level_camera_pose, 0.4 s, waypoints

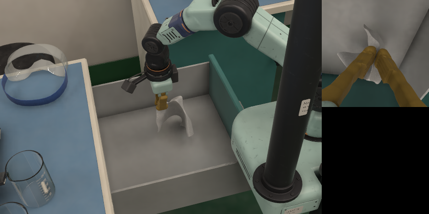R -55 755 766, -2 99 11, -23 -11 97, 1. Camera 889, -5 71 70, 100 7 0
R486689442498599511477489597001

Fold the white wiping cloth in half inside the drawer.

R487693443499600504477496597004
